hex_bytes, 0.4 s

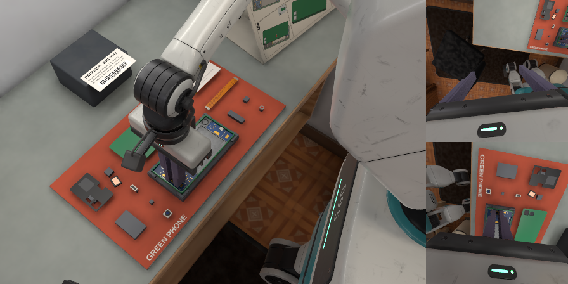R -57 672 327, -1 100 0, -79 -1 61, 9. L -135 475 -6, 0 100 0, 37 0 93, 128. Camera 709, 2 86 51, 100 -2 0

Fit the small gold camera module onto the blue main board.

7FF7FE7E8800800800CFB800800800800800800000
